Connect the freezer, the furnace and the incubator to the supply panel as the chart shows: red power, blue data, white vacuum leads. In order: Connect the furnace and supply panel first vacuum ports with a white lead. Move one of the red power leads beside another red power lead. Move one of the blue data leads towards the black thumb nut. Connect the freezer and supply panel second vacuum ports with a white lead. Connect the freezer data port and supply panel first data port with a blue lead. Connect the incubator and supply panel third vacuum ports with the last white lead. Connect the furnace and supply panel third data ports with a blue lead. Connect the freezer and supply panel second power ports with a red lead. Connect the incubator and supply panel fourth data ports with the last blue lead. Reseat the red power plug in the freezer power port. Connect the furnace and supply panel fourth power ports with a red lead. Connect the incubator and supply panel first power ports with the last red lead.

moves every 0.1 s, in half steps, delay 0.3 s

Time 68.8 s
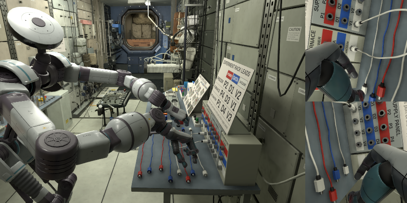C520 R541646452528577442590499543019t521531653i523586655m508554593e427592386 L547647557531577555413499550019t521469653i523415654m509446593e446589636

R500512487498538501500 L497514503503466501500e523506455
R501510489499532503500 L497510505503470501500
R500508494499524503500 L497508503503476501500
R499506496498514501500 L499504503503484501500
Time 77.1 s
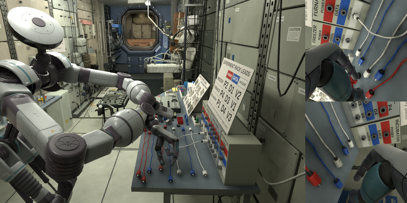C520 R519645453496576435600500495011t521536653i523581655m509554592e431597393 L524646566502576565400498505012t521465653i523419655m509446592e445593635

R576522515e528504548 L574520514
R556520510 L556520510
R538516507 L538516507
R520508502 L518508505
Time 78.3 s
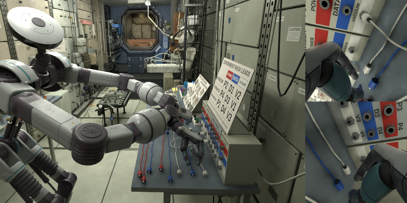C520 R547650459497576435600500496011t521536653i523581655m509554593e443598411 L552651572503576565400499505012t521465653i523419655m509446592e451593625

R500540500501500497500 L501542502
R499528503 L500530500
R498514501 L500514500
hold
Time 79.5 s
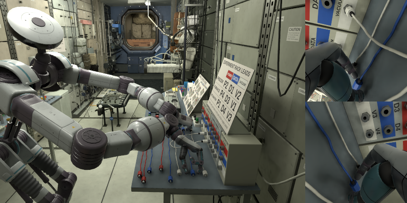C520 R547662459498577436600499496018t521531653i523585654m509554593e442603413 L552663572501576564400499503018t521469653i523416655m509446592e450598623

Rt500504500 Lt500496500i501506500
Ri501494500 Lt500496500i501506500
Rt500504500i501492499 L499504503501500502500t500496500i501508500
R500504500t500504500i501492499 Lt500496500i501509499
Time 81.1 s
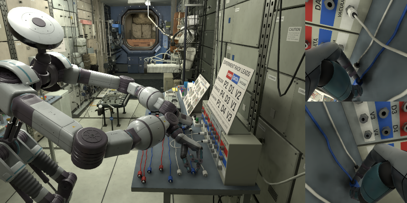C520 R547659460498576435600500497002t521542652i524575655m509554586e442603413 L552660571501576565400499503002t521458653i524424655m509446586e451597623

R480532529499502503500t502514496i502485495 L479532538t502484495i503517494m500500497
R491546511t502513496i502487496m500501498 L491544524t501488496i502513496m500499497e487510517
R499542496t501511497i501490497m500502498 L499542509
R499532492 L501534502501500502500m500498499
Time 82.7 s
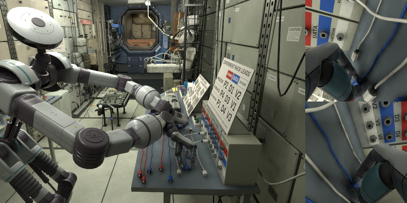C520 R541661467497576435600500495006t521540653i524576655m509556578e443605416 L546662580502576565400498505004t520458653i523423656m509444578e446597632

R502490499t500497500i499504500 L500492500t501504499i500496500
R502472499 L500472500t501505500
R505448496t500498500m500500502e506472494 L506448498t500503500i499497500m500500501
R514430491i500501500e510462491 L514430491t500501501m500501507
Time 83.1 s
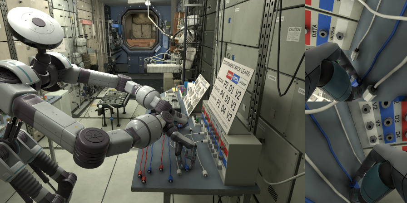C520 R541661468497576435600500496008t521538653i524577655m509556578e443605416 L546663580502576565400498505007t520460653i523422655m509444578e446597632

R534428481m500498508e510458493 L530430482i500501500m500502509
R555446470500498500500m500496508e513466500 L551448469500500500500i500501500m499501511
R570472463502496499500m500499509e513476508 L565474460
R568502464502496499500m500500506e507490510 L564500463m500499505
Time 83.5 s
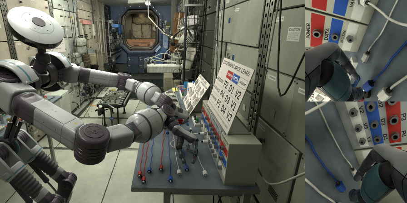C520 R543650466497576435600500496012t521536653i523580655m509556580e444600414 L548652579502576565400499505012t521464653i523418655m509445582e446593633

R553520470m500502505e506500511 L550518472
R534526483499496498500m500500503 L534524481m500500502
R518520492m499501502 L518522490
R508510498 L508512498
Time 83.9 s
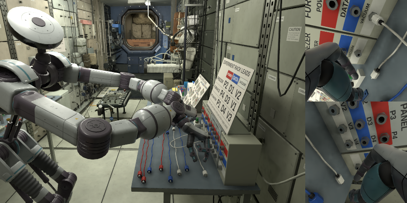C520 R556646459498577436600500497011t521536653i523581655m509554590e447595416 L560648572501576565400498505011t521464653i523419655m509446591e453590622

hold
hold
hold
R504520499t501499500i500501500 L503520497499500498500t501501500i500499500
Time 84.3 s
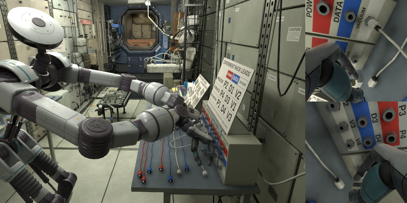C520 R560649458499576435600500499011t521536653i523581655m508555593e447596417 L563651570502576565400498505011t521464653i523419655m508446593e455592617

R508538499500502500500t500495500i499504500 L505538496499498498500t501505500i500496500
R508554499 L505552496e500518485
R506550498 L506548498t500504500e500514487
R502540499 L503538497
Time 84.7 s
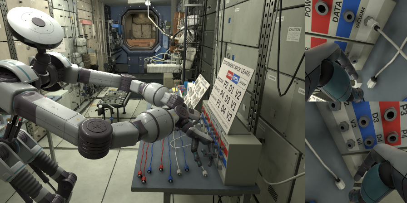C520 R560651457500576435600500499012t521535653i523581655m508555593e447596417 L564653570503576564400499505012t521464653i523419655m508446593e455592617

R500528500 L498528501
R498516501 L498514501
hold
hold
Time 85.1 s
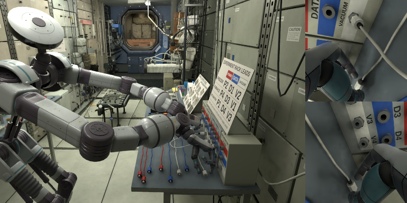C520 R561661457499576435600500498018t521531653i523584655m508555593e447600421 L564662570502576565400499504018t521469653i523416655m508446593e455596614

hold
R502502499t501502500i501497499 L503504501t500497500i500502500
Rt501506500i501493500 L503504501499502503500t500494500i500506500
Ri501494500 Lt500494500
Rt500504500 L501504504t500495500i501506500
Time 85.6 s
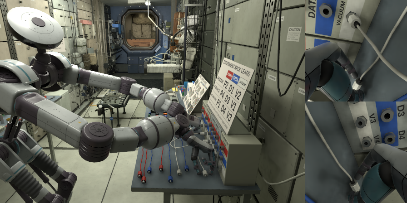C520 R561662457499576435600499498018t521531653i522585655m508555593e447601421 L564663570502576565400500504018t521469653i523415655m508446593e455597613

R500504500t500503500i501492499 Lt500496500i501508500
Rt499503500i501492499 Lt500496500i501508499
Rt500503500i501492499 Lt500496500i501509499
Rt500504500i501492499 L497506503501500502500t500498500i502511499
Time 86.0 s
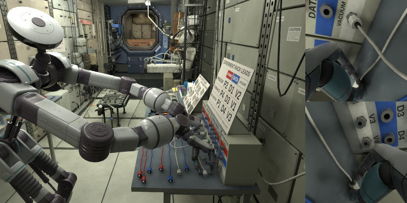C520 R561662457499576435600499498011t522537653i523582656m508555593e447601421 L565663570503577564400499505010t522463653i523418656m508446593e455597614

Rt500504500i501492499 Lt500501500
Rt500499500i501492499 Lt500499499i501506498
Rt500501500i501494499 Lt501493498i502510497m500500499
Rt501507498i502490497m500500498 Lt501486496i502514495m500501496
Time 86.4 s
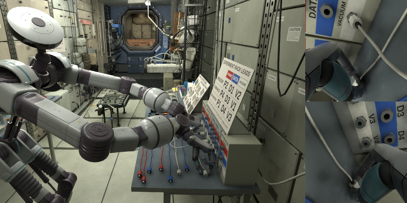C520 R561662457499576435600499498006t521540653i523578656m508555593e447601421 L565663570503576564400500505006t521460654i523422657m508446593e455597614

Rt501513496i502485495m501499496 Lt501485496i503518494
R496498501t502519494i504479493 L496500501t501482494i504523492m500500496
R490476503t503524492i505473490m500500496 L489478499t502477492i505529489m500500496
R475454506i505474490m500500496e496478476 L475456495499502503500t503476491m500500496
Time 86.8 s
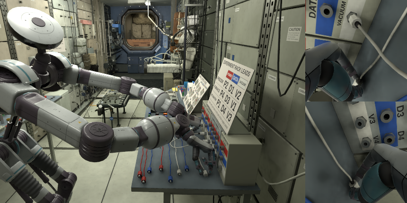C520 R561662457500576435600499498005t521540653i523576656m508555592e447601421 L565663570503576564400500505003t522458653i523423656m508446591e455597614

R444442509500496500500t502518494i502480493m500500496e484478450 L446442494500504500500t502478493i504525491m500500496
R413452511501494502500t502516495i501483494m500500496e473486435 L413452496500506500500t502480493i504522492m500500496e475480565
R392474509501494502500t502518494i501481493m500500496e462500428 L393472501500506500500t502478492i504524491m500500496e465490574
R385486509501492502500t503522493i503478492m500500496e459502431 L390484504501508502500t503475491i505527490m500500496e461494574
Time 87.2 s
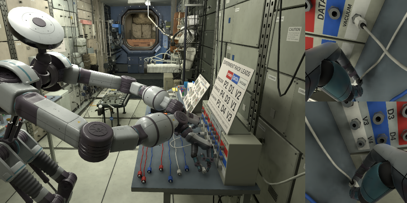C520 R558656458500576435600499498003t521541653i526574655m509554587e446600419 L562657569503577564400499506002t521458653i524425655m509446586e454595616

R382496512499488503500t504524492i504476491m500500496e456506434 L388494504501512502500i505527489m500499497e455498571
R390492518499482503500t504526491i505475490e458502440 L394492502501518502500m500499498e454494572
R408484527499474503500m500501498e465496448 L408486502501528502500m500498498e453486570
R429480535499466503500m500501498e471490457 L431482501501534502500
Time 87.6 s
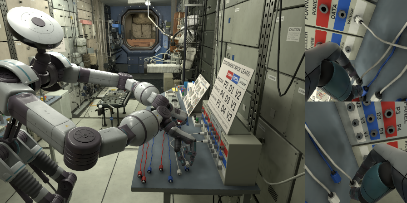C520 R537650460504577436600499505003t521541653i524574655m509554582e439598405 L541652569508577564401500513002t521458653i525425656m509446581e448593631

R456478539501462502500i502474490e479484467 L459478503501538502500
R479480540501462502500e486482475 L480478502501540502500
R495480537501462502500e491480480 L494478502501540502500
R504480539501462502500 L503480501499540503500
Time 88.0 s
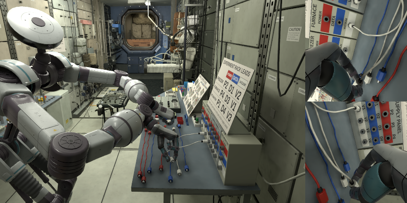C520 R521647466517576437597499525003t521542653i528574655m509555579e431598393 L525648569521576561405500532003t521458653i525425655m509444579e438591645

R512478538501460502500t506525491 L509478503499540503500
R519476538501460502500 L516476503498542501500
R522478537503460501500t507525491i499475489 L520478502498542501500
R524480536502460499500 L524482503498542501500t504475491
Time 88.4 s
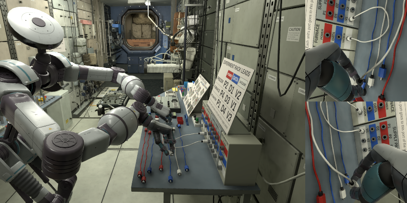C520 R520643474532576443587500549003t520542653i529574656m509555578e429594389 L524644569536576554418499557003t521458653i525425655m509444578e431586655

R529484537502460499500e499476492 L528482504498540501500e480468523
R533488538503460501500e505474496 L532486502498540501500
R539492536503460501500i505476491e509474501 L537490503498542501500
R543498535502458499500 L542500501498542501500
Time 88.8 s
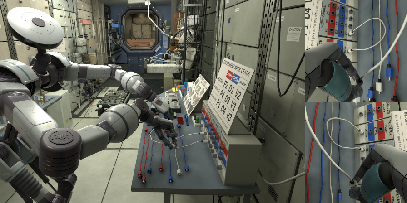C520 R525639482546576454570500571003t523541653i524574655m509555578e429591387 L528640569549577541437498578003t521458653i525425655m509444578e425581661

R553502535502458499500 L553502502498542501500
R561510533502460499500i502475490 L559512500498540501500
R568520529502464499500 L568518501497536499500
R571528524502468499500 L571528500499530498500
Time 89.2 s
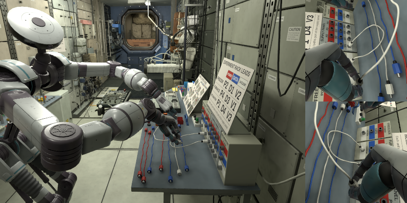C520 R533637490557576468548500588003t524541653i527574655m509555578e430586387 L536639568558577526461498592003t522458653i525425655m509444578e423575664

R572534523503472501500e536476541 L574532502499526498500t505475491i503526490
R576534522502472499500 L575536499500526500500e538542456
R578536519502474499500 L574538502500524500500e537570450
R574534514502478499500 L567540500500522500500e532572450
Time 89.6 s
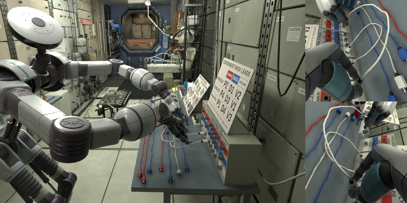C520 R546642497563576483526501597003t523541653i527574655m509555578e436582393 L549643568563577511484499599003t522458653i525425655m509444578e429571659

R566530508500482500500t505526491 L561532499499518498500e532554450
R549524501500486500500 L548524499499514498500
R533514498 L534514500
R514508498 L515508500502502499500
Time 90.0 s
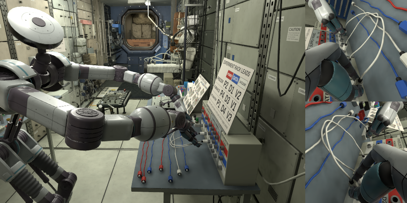C520 R561649501564576494510500600003t523541653i527574655m509555578e444579403 L564650567564577500501499600004t523459653i524425655m509444578e437582650

R504500499499498498500t504523492i500478492 L504502499
Rt504516495i499485495 Lt502481494i503519494
R500500500t503512496i499489496 L498500501500500500500t502488496i502512496m500500499
hold
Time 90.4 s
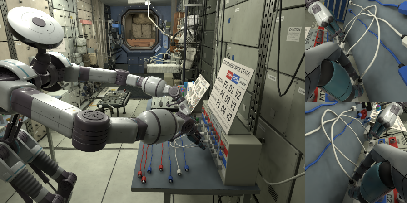C520 R567652501564576497505500600003t524541653i527574655m509555578e446584409 L570653567564577497506499600004t523459653i524425655m509444578e441588643

Lt501488497
Lm500500501
hold
R500500500500498500500t500512497 L502498499
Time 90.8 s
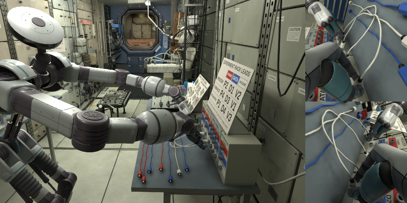C520 R567652501565576497504500600004t526541653i524575655m509555578e446584409 L569653567564577497506499600004t524459653i524425655m509444578e441588643

R504498499499492498500 L506496500500502500500
R506498498499486498500 L508496499
R508498498499484498500 L508498499500504500500
R508498499501488497500 L508498498
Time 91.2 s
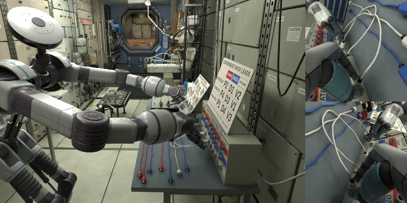C520 R567651501565576498503500600004t525541653i524575655m509555578e446584409 L570653567564577497506499600004t523459653i524425655m509444579e441588643

R510498499t499512497 L510498497
R510498499500498500500 L510498499
R510500499 L510500499
R510502497t500512496 L511502501
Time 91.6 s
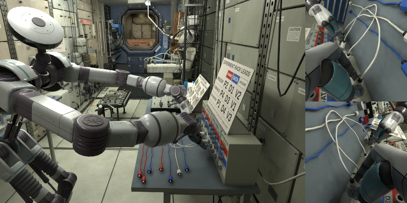C520 R569651501566575504494500600004t525541653i524575655m509555578e446589410 L571653567564577495508499600004t523459653i524425655m509444579e442588641

R512502498 L511502501
Rt499515495i502485495 L511502503t499484495i502515496
R508504499t499517495i503483495 L509504501t499482494i503517495
Rt499520494i503480494 Lt499480493i503520493
